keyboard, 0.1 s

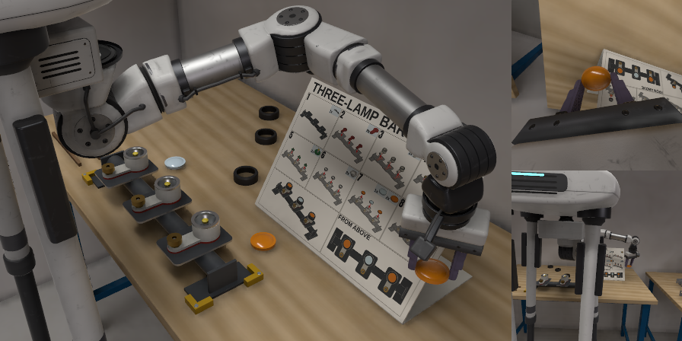R 265 566 613, 7 98 19, -93 -1 38, 49. Base. Camera 711, 0 54 84, 100 1 0

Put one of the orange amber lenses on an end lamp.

> x10 B -8 12 0.0
